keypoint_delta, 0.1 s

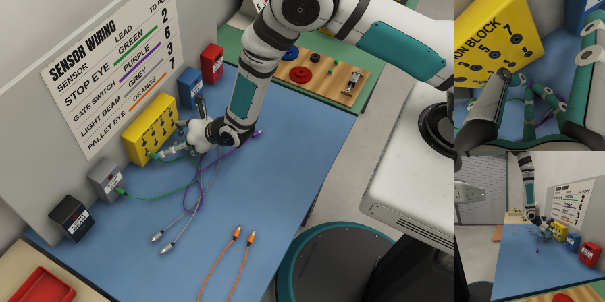R -133 911 693, -61 67 43, 62 74 -28, 12, tips 0 -13 143, 109 -35 133, 8 11 144, -9 12 144, -107 -35 134. Base. Camera 958, -1 82 58, 100 1 0

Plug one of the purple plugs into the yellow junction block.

R514500511504495516512507507t500494504i504498497m503505503r498504503l495498495 B500500500
